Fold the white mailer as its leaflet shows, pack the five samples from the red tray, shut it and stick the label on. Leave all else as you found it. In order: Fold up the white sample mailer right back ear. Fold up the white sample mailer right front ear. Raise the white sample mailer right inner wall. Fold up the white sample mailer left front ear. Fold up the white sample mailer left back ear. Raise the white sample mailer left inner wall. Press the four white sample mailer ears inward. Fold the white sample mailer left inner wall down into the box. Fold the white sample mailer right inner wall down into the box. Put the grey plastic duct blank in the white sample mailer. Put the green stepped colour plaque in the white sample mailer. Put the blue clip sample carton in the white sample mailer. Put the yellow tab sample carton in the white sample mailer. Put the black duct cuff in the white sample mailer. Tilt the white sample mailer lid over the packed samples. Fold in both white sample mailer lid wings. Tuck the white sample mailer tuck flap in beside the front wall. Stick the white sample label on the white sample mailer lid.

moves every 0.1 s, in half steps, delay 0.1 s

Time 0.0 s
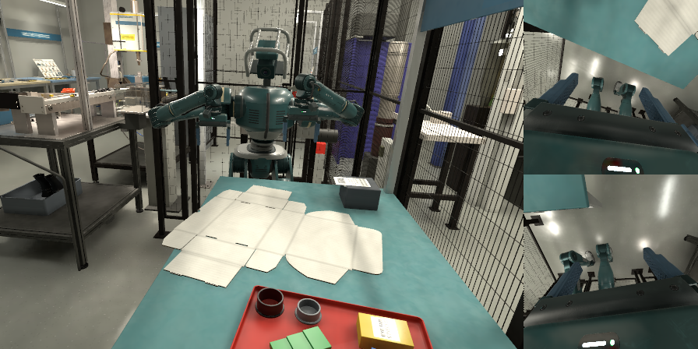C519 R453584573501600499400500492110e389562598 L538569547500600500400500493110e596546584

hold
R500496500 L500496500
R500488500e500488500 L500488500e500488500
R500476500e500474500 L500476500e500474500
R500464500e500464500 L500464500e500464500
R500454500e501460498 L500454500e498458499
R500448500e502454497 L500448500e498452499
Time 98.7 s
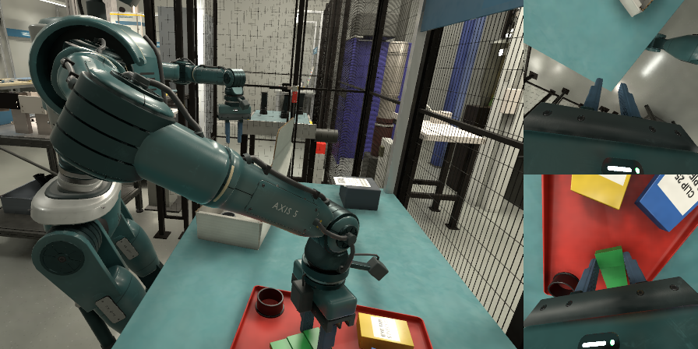C519 R526607350500600500537500407043e466515322 L477567523500600500404500474030e420512573

R500496500
R500470500
R500442500
R500430500
R499436502
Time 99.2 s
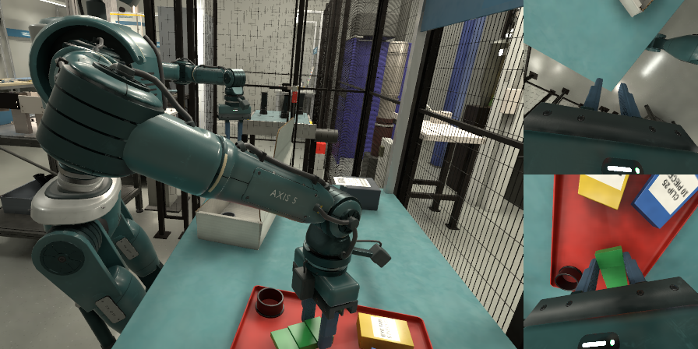C519 R526600350500600500537500407043e464513321 L477567523500600500404500474030e420512573

R500456503
R500478500
hold
hold
hold
R467490532500510500500
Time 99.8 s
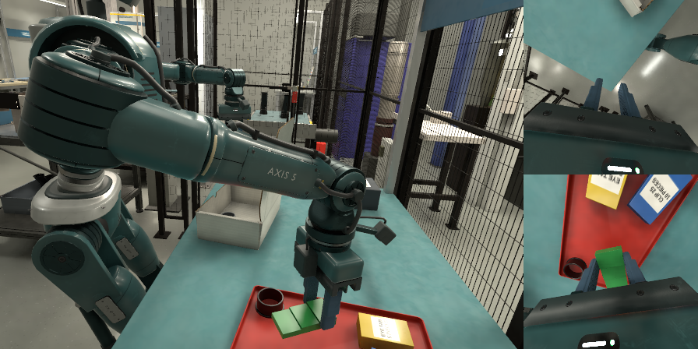C519 R526592350500600500537500407043e462511319 L477567523500600500404500474030e420512573

R435482563500518500500
R418476578500522500500
R417476579502524501500
R420476582502524501500
R424478580500522503500
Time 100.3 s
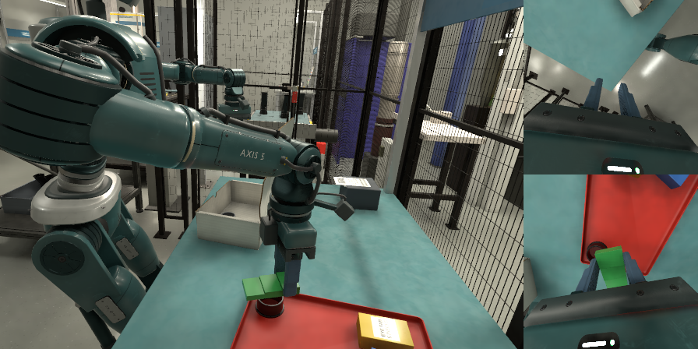C519 R509587367501600500520500402043e456510317 L477567523500600500404500474030e420512573

R431480583500522503500
R438482588500522500500
R445484592500520500500e554504525
R451488594500520503500e569508539
R461488597502520501500
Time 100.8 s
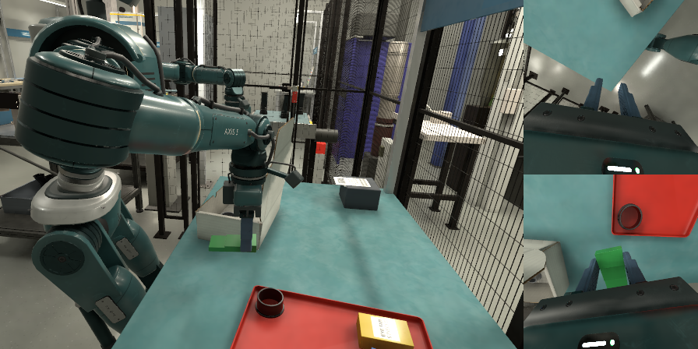C519 R494582387500600500503500400043e463511320 L477567523500600500404500474030e420512573

R468492602502518501500 L500500500
R479494606500518500500
R486498611500518500500
R492500613500516500500e585520608
R493500612500516500500e573516614
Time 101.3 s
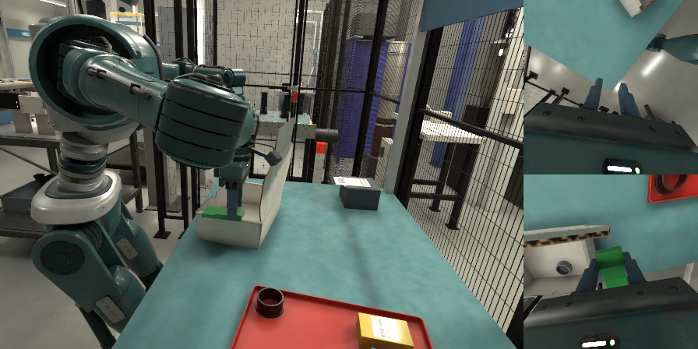C519 R487580417500600500485500401043e490517345 L477567523500600500404500474030e420512573

R495506609500516500500e559518613
R497518597502514501500e540520601
R499552563502508501500e517534565
R499584530e501544534
R499606507501502498500
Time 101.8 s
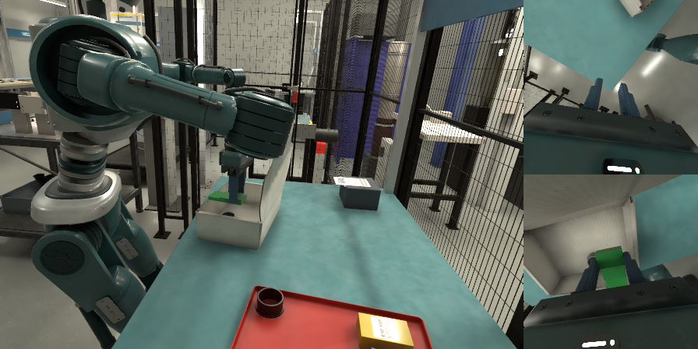C519 R487588440499600499475499403043e500525366 L477567523500600500404500474030e420512573

R500604500
R500578497
R500546497
R501520498
hold
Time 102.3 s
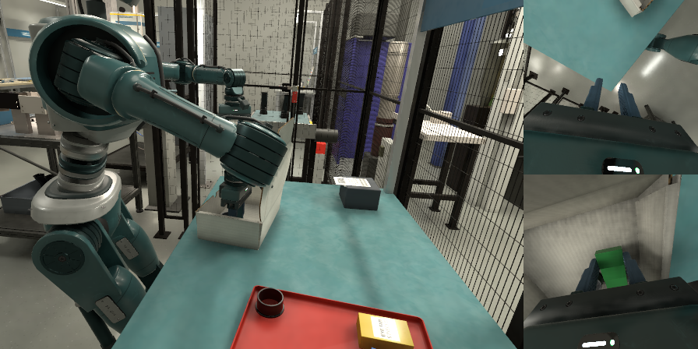C519 R486607440500600500474500403043e497533367 L477567523500600500404500474030e420512573

hold
R501502498500500500515
R501502498500500500509
R498502499
hold
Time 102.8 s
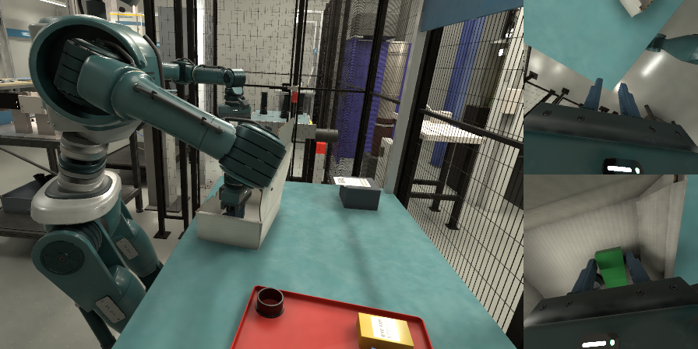C519 R487607440500600500474500403052e497534367 L477567523500600500404500474030e420512573

R500494500
R500466500
R500434500
R500418500e512456494
R502416501
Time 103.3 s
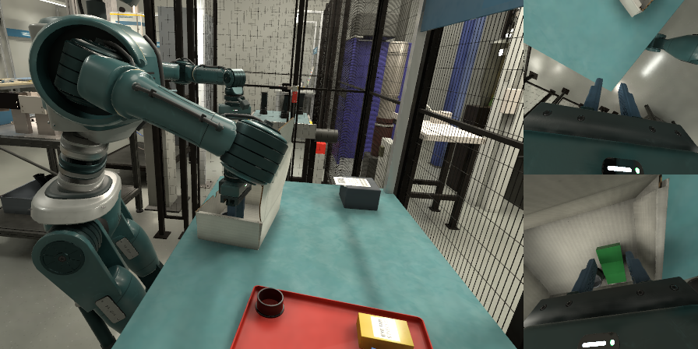C519 R486601440500600500474500403052e498531366 L477567523500600500404500474030e420512573

R500414503
R499422494499500502514
R498450455499502502500
R497482413500508500500
R493498390500510500500
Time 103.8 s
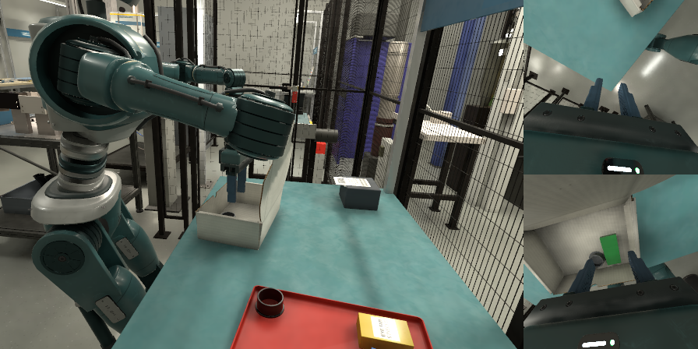C519 R486581434500600500473500404066e497520356 L477567523500600500404500474030e420512573

R494502388500510500500
R497502391499510502500e426476390
R501502393499510502500e417470396
R510502398500508500500
R520502401500508500500
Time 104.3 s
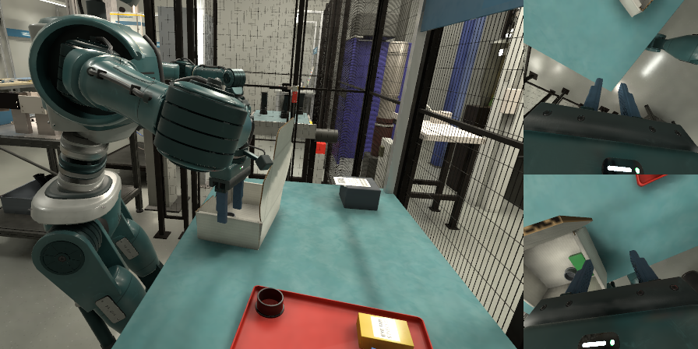C519 R485581409500600500465500406066e481516333 L477567523500600500404500474030e420512573

R535506405500508500500
R548508410498506499500
R563508420498506499500
R572508425
R579510430500504500500
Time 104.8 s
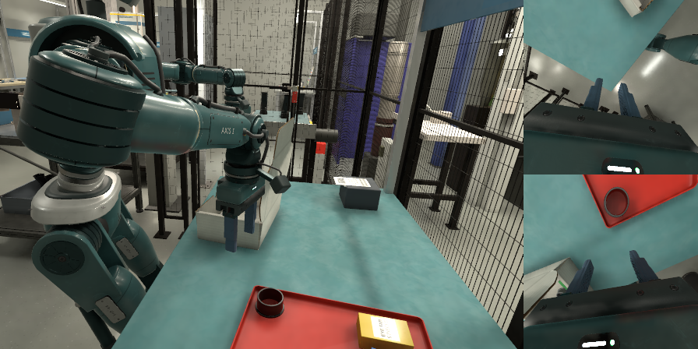C519 R497583383500600500459501409066e459510318 L477567523500600500404500474030e420512573

R584512429500504500500
R587512432500506500500
R587512432
R585512432498504499500
R585512432498504499500
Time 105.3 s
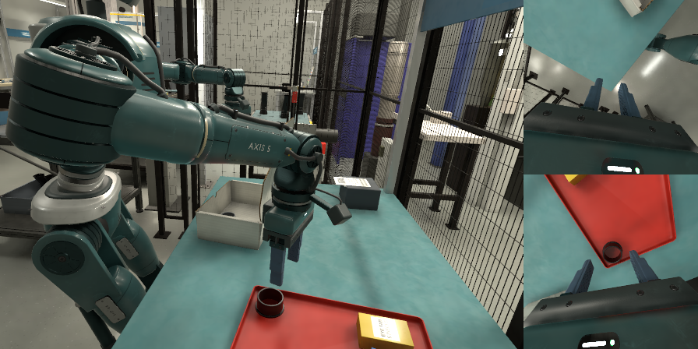C519 R516586366499600501456500410066e460511319 L477567523500600500404500474030e420512573

R589510430498504499500
R587512432498504499500e538506523
R587512432498504499500e548502530
R587510432500504497500e551508535
R586510433500504497500
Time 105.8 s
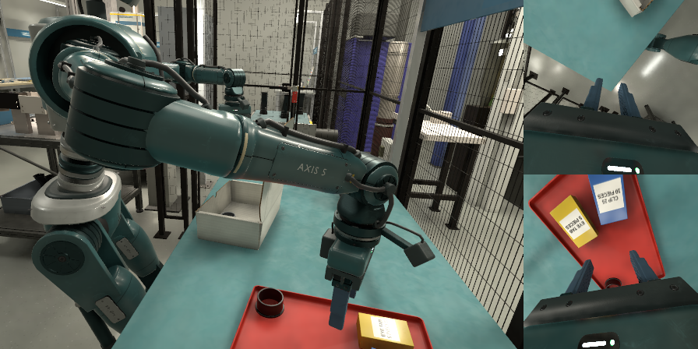C519 R540589346499600500452500412066e472513326 L477567523500600500404500474030e420512573

R576512440498504499500
R548508462
R525502481498502499500
hold
hold
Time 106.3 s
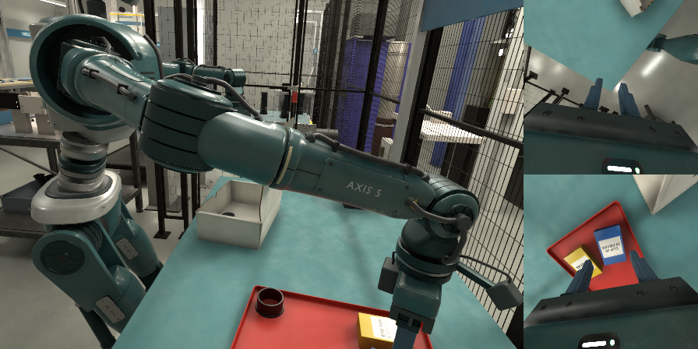C519 R554591335500600500450500413066e481516333 L477567523500600500404500474030e420512573

hold
R504524495
R509546489
R509556492500498500500
R507552495
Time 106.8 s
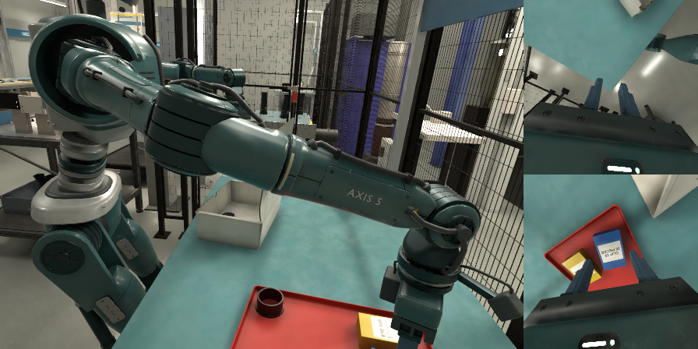C519 R554595334500600500450500413066e482518335 L477567523500600500404500474030e420512573

R502542497
R501532498
R500518500
R502508501
hold
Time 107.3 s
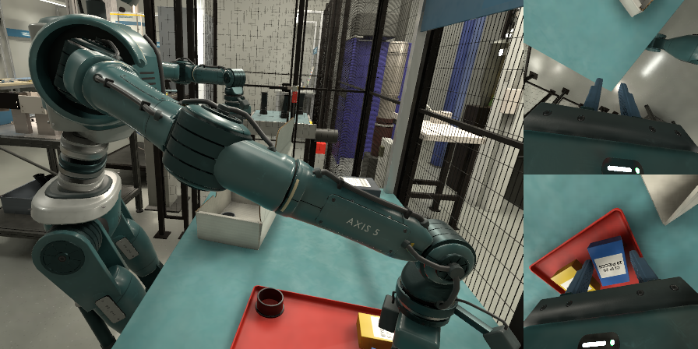C519 R555605334500600500451500413066e485523339 L477567523500600500404500474030e420512573

R500500500500500500474
hold
hold
hold
R500494500
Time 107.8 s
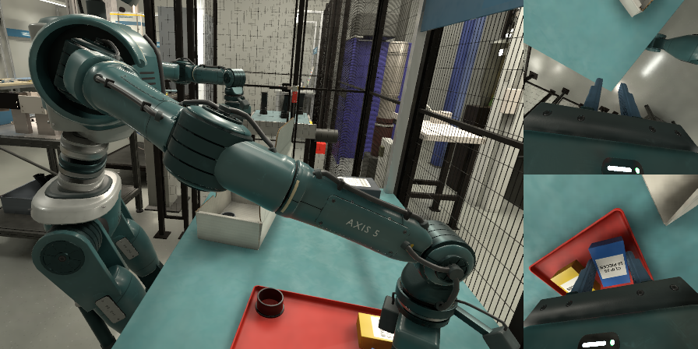C519 R555606334500600500451500413052e485523339 L477567523500600500404500474030e420512573

R500470500
R500442500
R500428500
R500434500
R500458500
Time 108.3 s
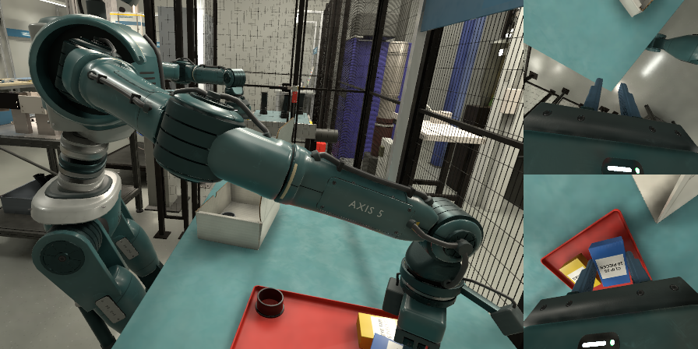C519 R555596334500600500451500413051e483519336 L477567523500600500404500474030e420512573

R500480503
hold
R500498500
hold
hold
R467496525500498500500e472484470
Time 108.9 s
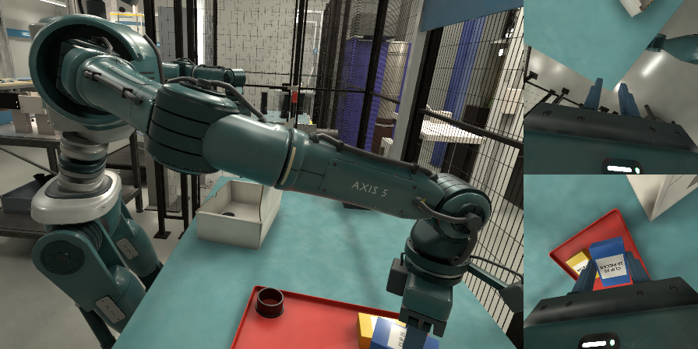C519 R555590334500600500451500413051e482517334 L477567523500600500404500474030e420512573

R433492552500496500500e447474448
R410490569502496501500
R408488570502496501500
R407490572500494503500
R407490572500494503500
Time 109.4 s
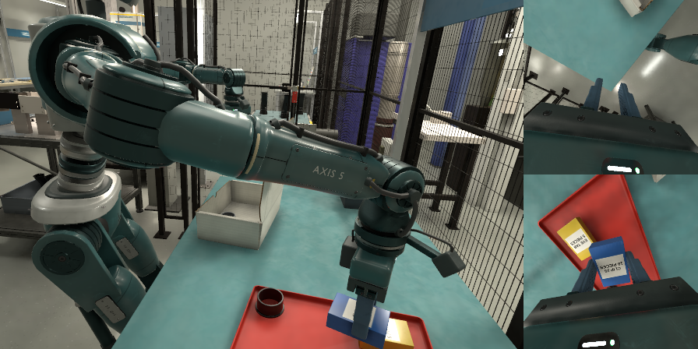C519 R538588348501600500454500411051e467512322 L477567523500600500404500474030e420512573

R407490572502494501500
R406490571502496501500
R407488572502496501500
R406488573500494503500
R409488573500494503500
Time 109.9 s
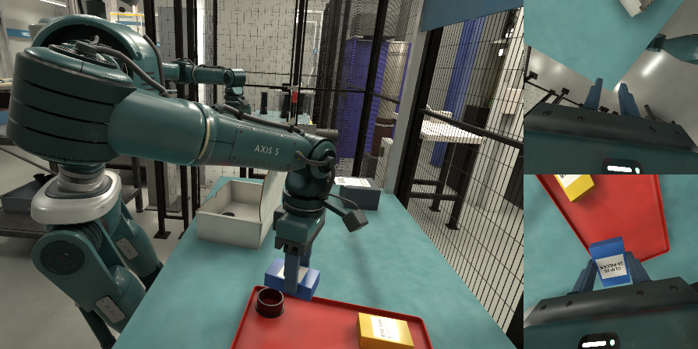C519 R514585367501600500458500409051e458510318 L477567523500600500404500474030e420512573

R411490570500494500500
R416490574500494500500
R426490577
R439492580500496503500
R451494581500494503500e562510534
